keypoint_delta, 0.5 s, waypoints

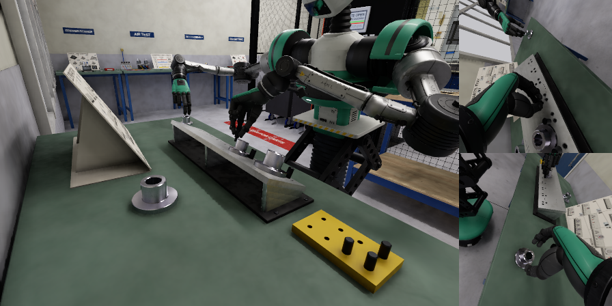R -191 242 1075, 1 100 0, 27 0 -96, 51, tips 15 14 124, 23 80 125, 7 80 125, -10 40 66, -21 39 60. L 32 216 683, -36 90 -24, 58 1 -81, 5, tips 15 -36 125, 24 -54 125, 6 -58 126, -10 -42 58, -22 -41 53. Base. Camera 307, 1 38 92, 100 -1 0

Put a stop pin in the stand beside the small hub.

R500500500501500496498500505t500500500m500500500r500500500l500500500 L497505503497501505504501497t500492498i500502499m500506497r500500500l500500500 B500500500
